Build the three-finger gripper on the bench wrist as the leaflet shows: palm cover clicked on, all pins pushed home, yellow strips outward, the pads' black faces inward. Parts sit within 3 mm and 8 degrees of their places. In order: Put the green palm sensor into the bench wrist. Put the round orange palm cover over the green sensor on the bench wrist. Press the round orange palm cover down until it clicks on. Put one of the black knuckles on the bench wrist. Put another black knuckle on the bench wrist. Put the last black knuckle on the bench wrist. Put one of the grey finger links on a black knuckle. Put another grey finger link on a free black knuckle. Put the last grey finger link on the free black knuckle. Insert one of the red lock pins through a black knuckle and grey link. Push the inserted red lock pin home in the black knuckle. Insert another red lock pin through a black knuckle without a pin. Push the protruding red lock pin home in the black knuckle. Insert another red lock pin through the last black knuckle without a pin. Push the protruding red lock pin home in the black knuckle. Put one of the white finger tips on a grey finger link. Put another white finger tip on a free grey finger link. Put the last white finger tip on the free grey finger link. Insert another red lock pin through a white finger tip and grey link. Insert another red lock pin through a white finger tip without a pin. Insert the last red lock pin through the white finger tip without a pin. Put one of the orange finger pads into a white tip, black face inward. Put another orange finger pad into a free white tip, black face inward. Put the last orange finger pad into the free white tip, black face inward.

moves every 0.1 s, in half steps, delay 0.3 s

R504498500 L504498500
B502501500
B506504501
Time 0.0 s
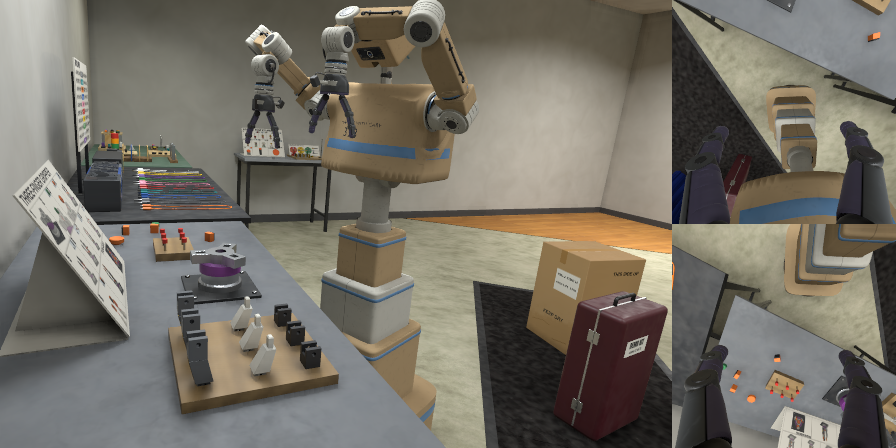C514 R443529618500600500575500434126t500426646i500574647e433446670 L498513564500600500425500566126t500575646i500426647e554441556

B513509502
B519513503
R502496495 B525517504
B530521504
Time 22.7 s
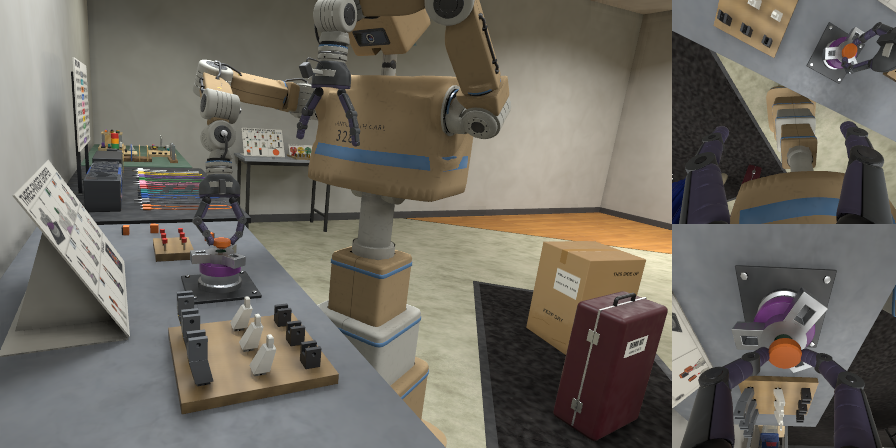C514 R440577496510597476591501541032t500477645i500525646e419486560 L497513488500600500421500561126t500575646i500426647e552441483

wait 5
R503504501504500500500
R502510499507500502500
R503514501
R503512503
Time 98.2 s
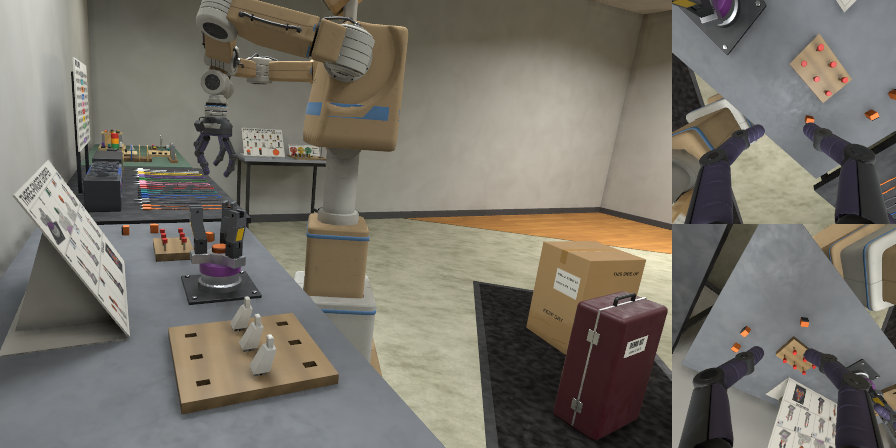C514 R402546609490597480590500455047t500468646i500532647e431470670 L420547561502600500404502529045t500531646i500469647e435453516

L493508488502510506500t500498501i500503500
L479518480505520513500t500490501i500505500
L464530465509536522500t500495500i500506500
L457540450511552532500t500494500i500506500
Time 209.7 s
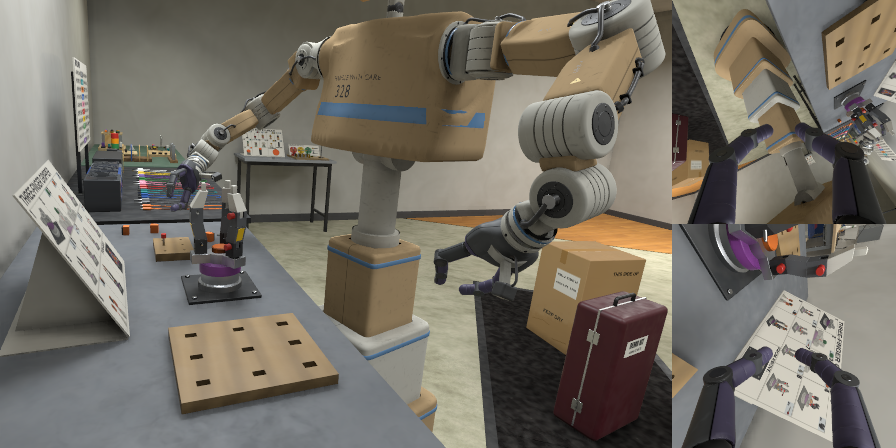C514 R402563528492542409487409460026t500479646i500521647e441505627 L550560407472572563406466497025t500521646i500480647e589472403

R478522537492540443500
R478522537491538444500
R477526539488538442500
R476530542488538442500
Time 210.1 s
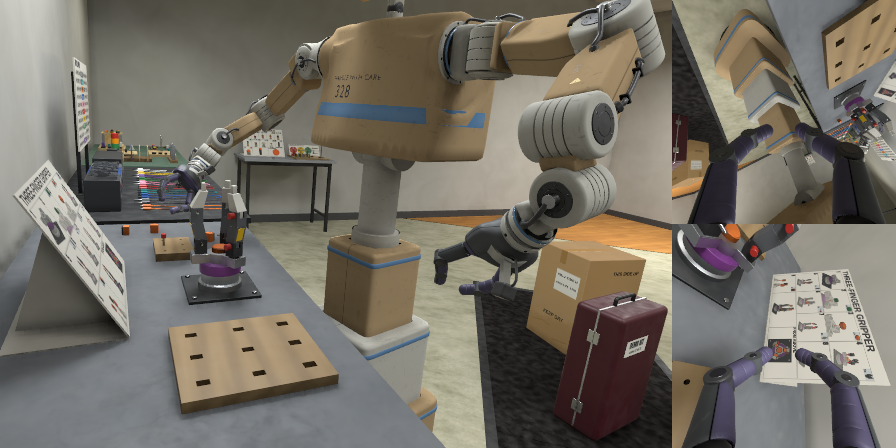C514 R396567535483543411440424475026t500479646i500521647e445507629 L550560407472572563406466497025t500521646i500480647e589472403

R478536541488536442500
R479542540487536445500
R484550541486534449500
R489552539489528455500
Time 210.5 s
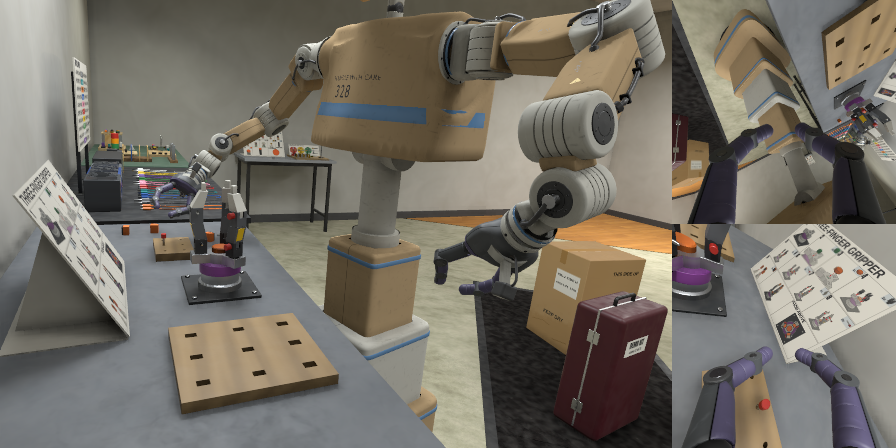C514 R391573543477544413410457502026t500479646i500521647e449510629 L550559407472572563406466497025t500521646i500480647e589472403

R495542526491520467500
R498528512496512480500
R501514504
R501502502
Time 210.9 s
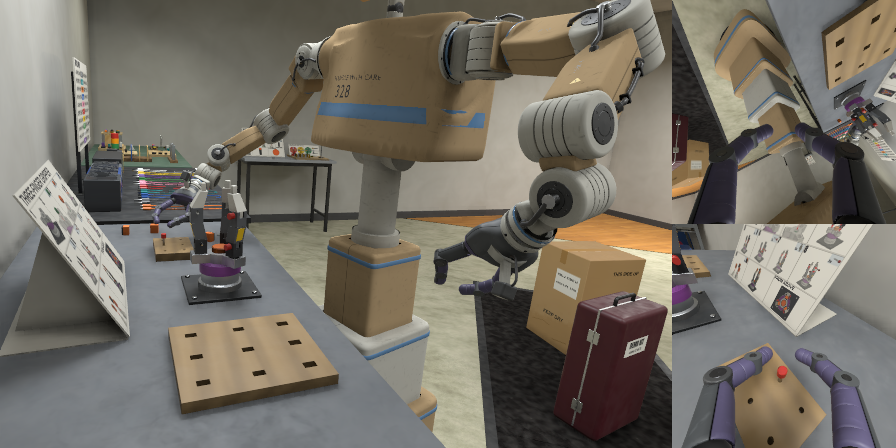C514 R387585552473544414404494527026t500479646i500521647e450516624 L550559407472572563406466497025t500521646i500480647e589472403

hold
hold
R501508502500502500500
R502518499
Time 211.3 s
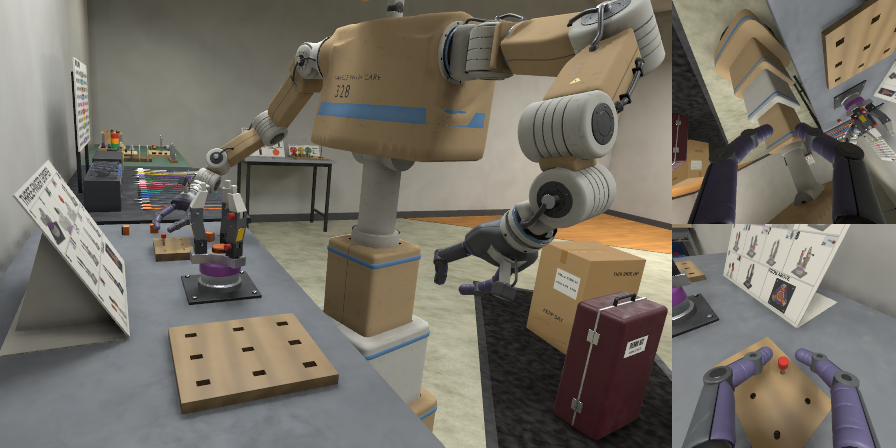C514 R387587552473545415405500530026t500479646i500521647e449517621 L550559407472572563406466497025t500521646i500480647e589472403

R502520499
R503516501
R501508502
hold
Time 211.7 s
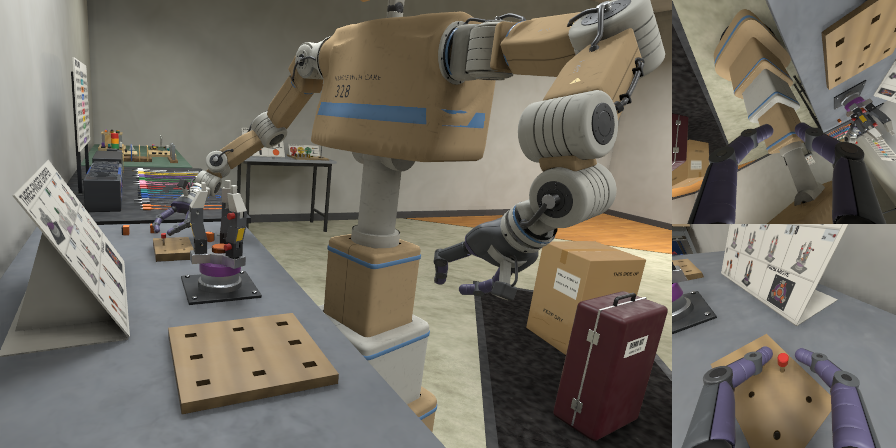C514 R387590552472545415405500531026t500479646i500521647e449518619 L550559407472572563406466497025t500521646i500480647e589472403

hold
Rt500506500i500495500
R503498501498500501500
Rt500506500i500495500
Rt500506500i500494500
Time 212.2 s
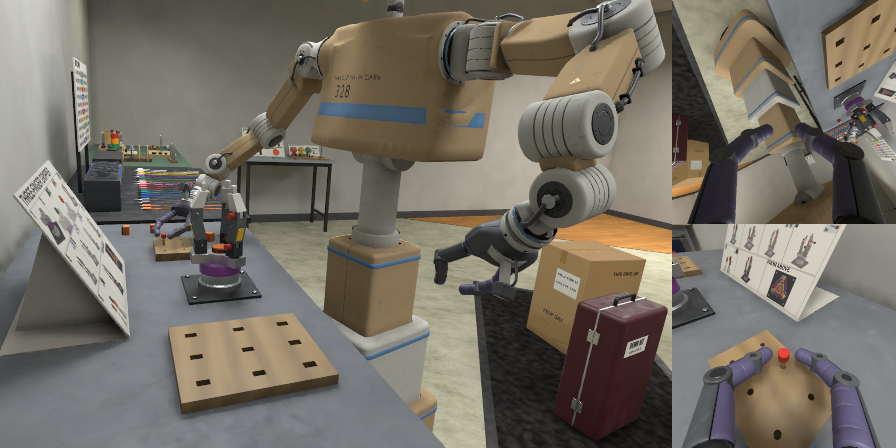C514 R387592552472545415405500531025t500479646i500521647e448519617 L550559407472572563406466497025t500521646i500480647e589472403

Rt500506500i500495500
Rt500503500i500497500
Rt500503498i500494497
R501496502t500505497i500490496
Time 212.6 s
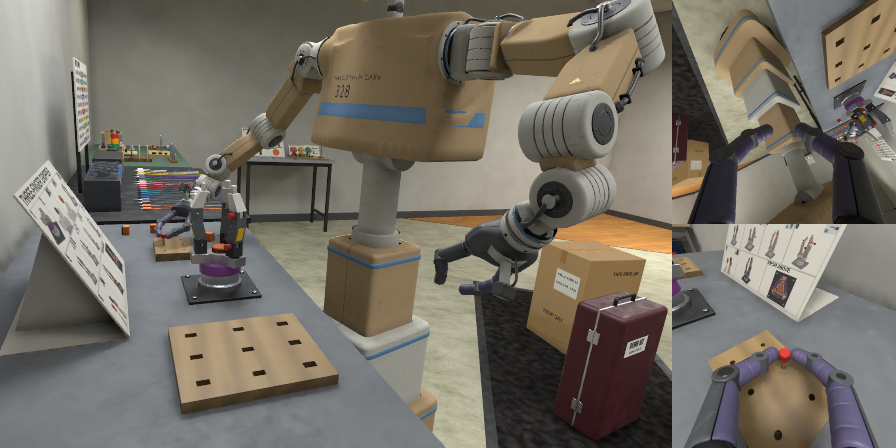C514 R387592552472544415405500531012t500487647i500515647e448520617 L550560407472572563406466497025t500521646i500480647e589472403

R501484502
R503470501t500507498i500491497
R505458502499498503500
R506448500496494510500
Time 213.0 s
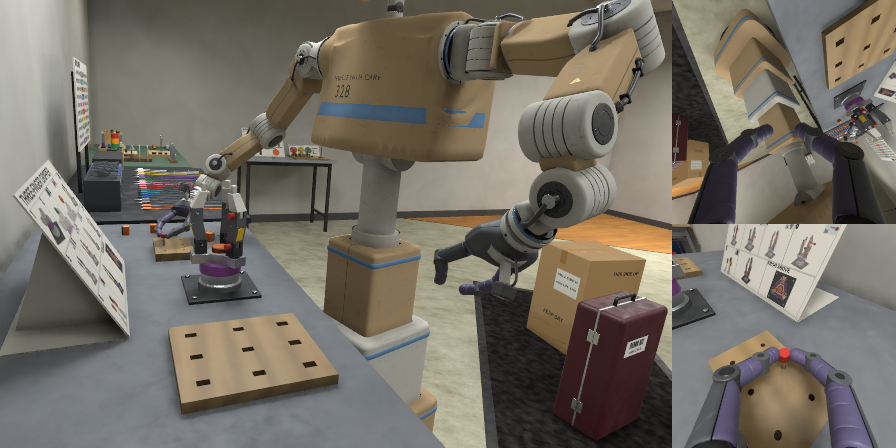C514 R387592552472544415405500531010t500487646i500514647e448520617 L550560407472572563406466497025t500521646i500480647e589472403

R526440490490488523500
R552436479485482538500
R582444474481478550500
R604458470480478557500
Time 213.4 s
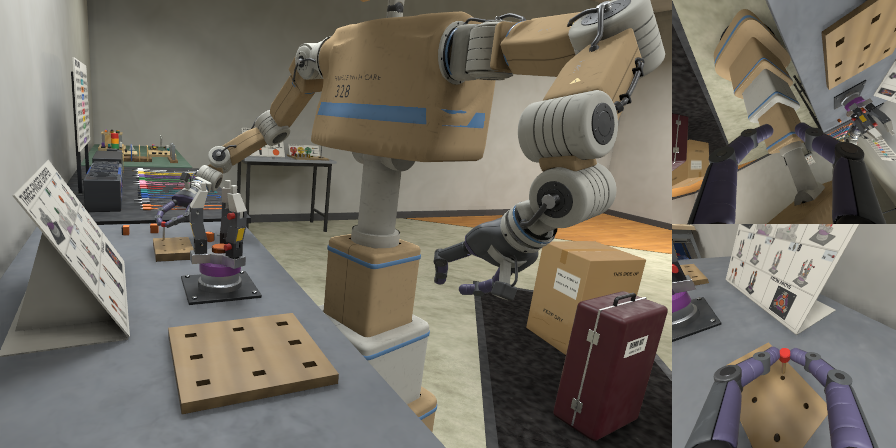C514 R388582552472541413404494528009t500488647i500514647e451517623 L550559407472572563406466497025t500521646i500480647e589472403

R614474468480480564500
R617486469482484568500e555518504
R619494470484490569500e552520496
R619498470489496569500
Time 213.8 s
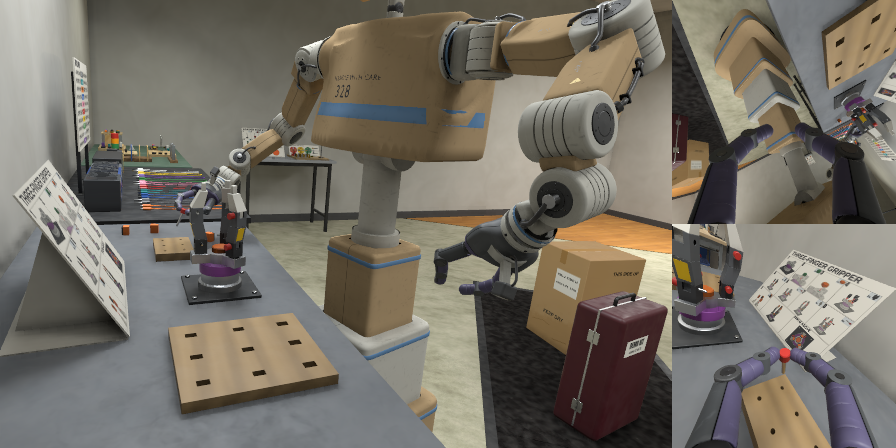C514 R407572545475521405409461516009t500488647i500514647e462517631 L550559407472572563406466497025t500521646i500480647e589472403

R623496462495504569500
R617492458502510564500
R615488448508516559500
R601482441514520552500
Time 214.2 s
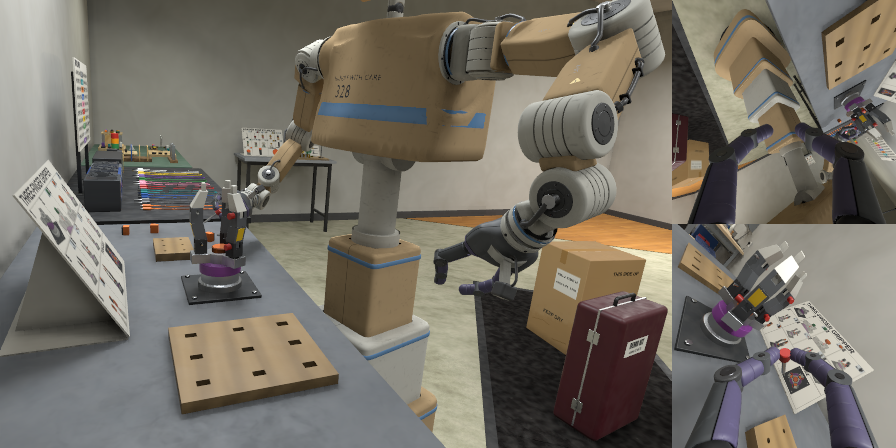C514 R432570538475500403439422516009t500488647i500514647e475521631 L550560407472572563406466497025t500521646i500480647e589472403

R584472430521524543500
R568464422527526536500 L499496503
R538462427529524525500
R514466438526518516500
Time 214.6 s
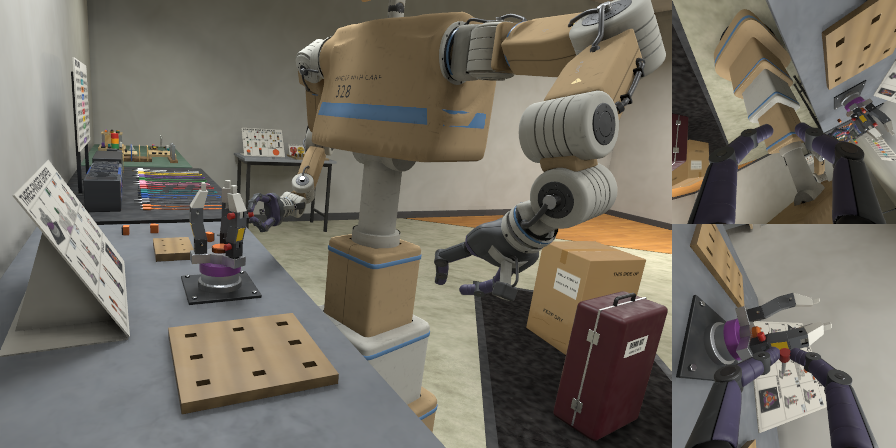C514 R456567525463495407480403513009t500488647i500514647e490524627 L550560407472572563406466497025t500521646i500480647e589472403

R499474460519512510500
R490482480511508506500
R491490493505504502500
hold
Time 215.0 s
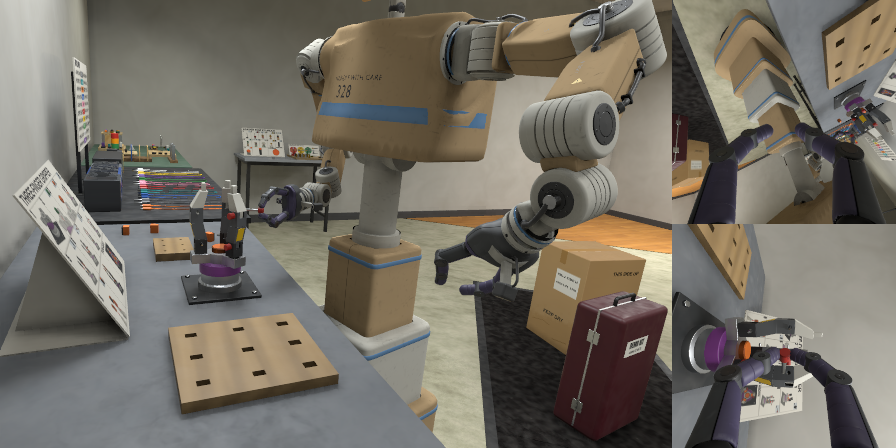C514 R462561509449506414497400495009t500488647i500514647e504527619 L550560406472572564406466497025t500521646i500480647e589472403

hold
hold
hold
hold
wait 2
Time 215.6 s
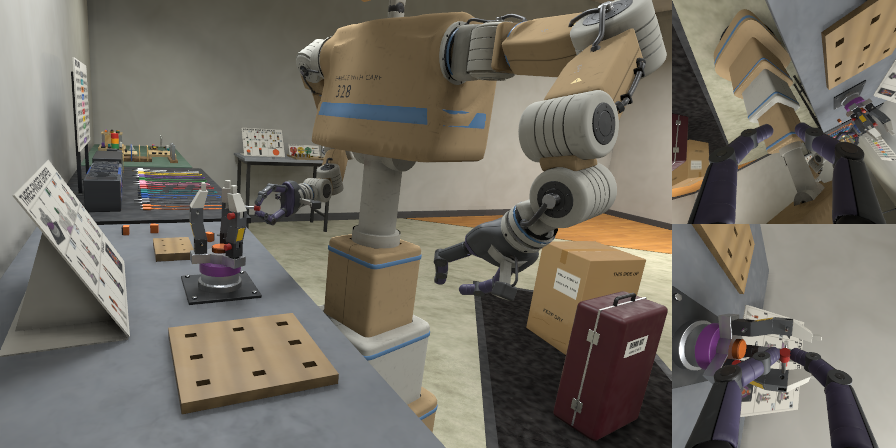C514 R461559507446508416498400491009t500488647i500514647e506528617 L550559406472572563406466497025t500521646i500480647e589472403

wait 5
R497500508501500502500
R492502512501500504500
R491502510
R491500506
R493498503
R492496501
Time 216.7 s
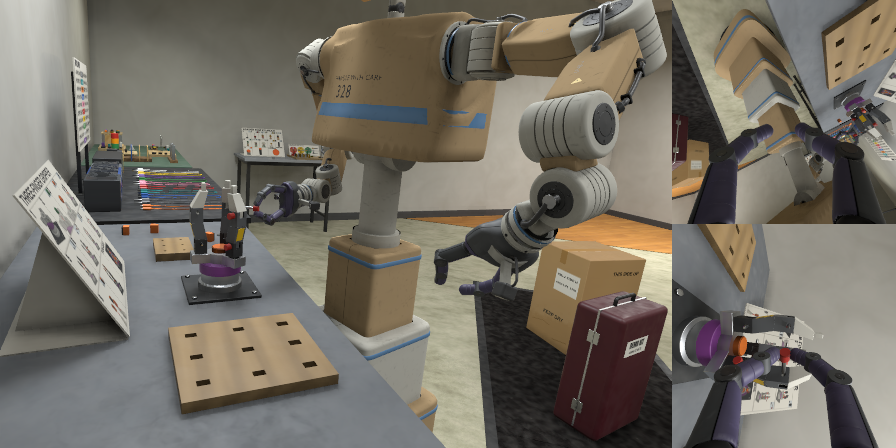C514 R460560508446508416500400490009t500488647i500514647e505528617 L550559406472572563406466497025t500521646i500480647e589472403

R493496503
R493498505
hold
hold
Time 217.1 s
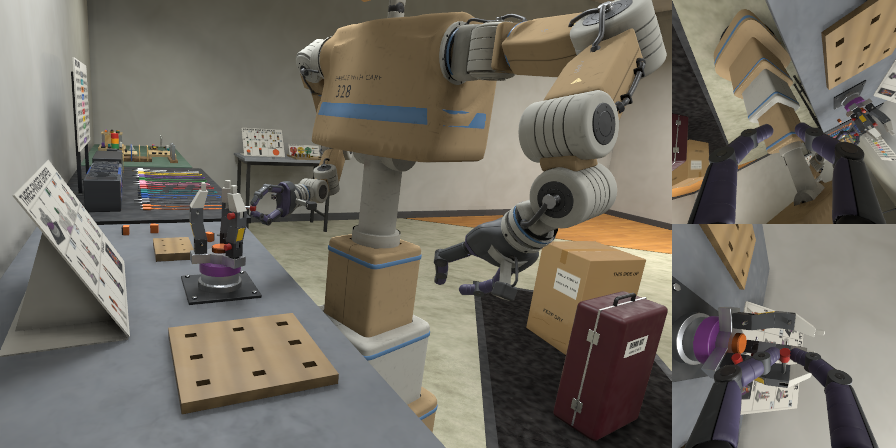C514 R458560508446508416500400490009t500488647i500514647e504528617 L550559406472572563406466497025t500521646i500480647e589472403

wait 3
R493498503
R486498503
R486498503
R489498504
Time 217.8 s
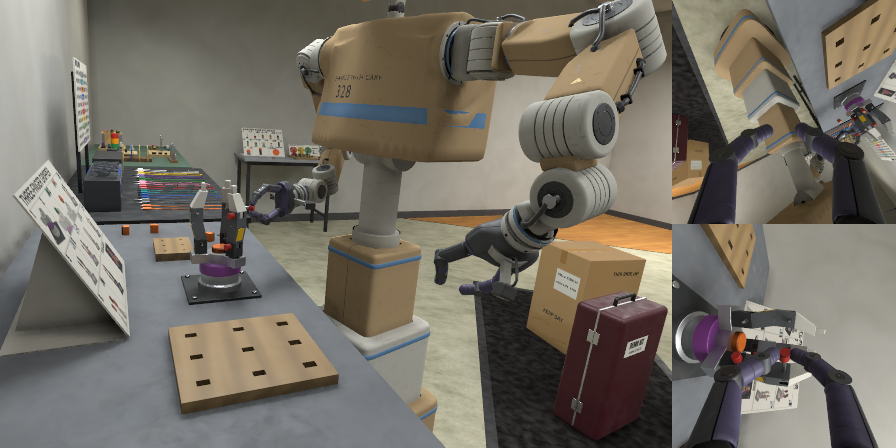C514 R457560509446508416500400490009t500488647i500514647e504528618 L550559406472572563406466497025t500521646i500480647e589472403

R493498503
hold
hold
hold
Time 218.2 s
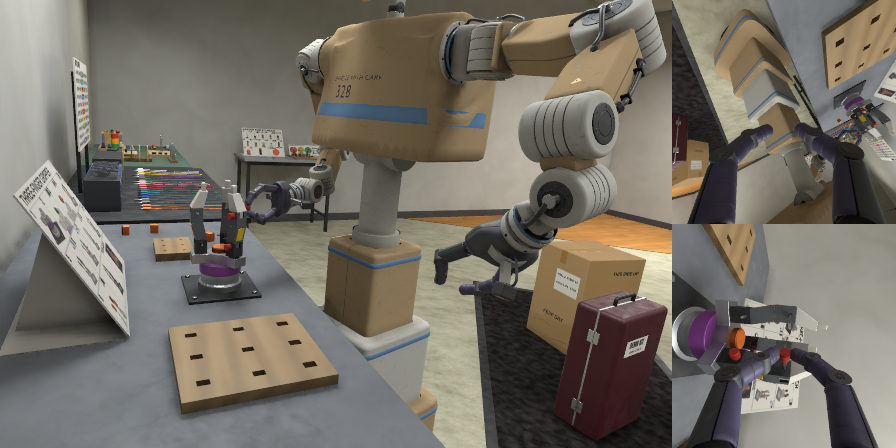C514 R454560509446508416500400490009t500488647i500514647e502528618 L550559406472572563406466497025t500521646i500480647e589472403

Rt500503499i500496499
R501496504t500501500i500499500
Rt500498500i500502500
R501498502t500496500i500504500
Rt500491499i500508499
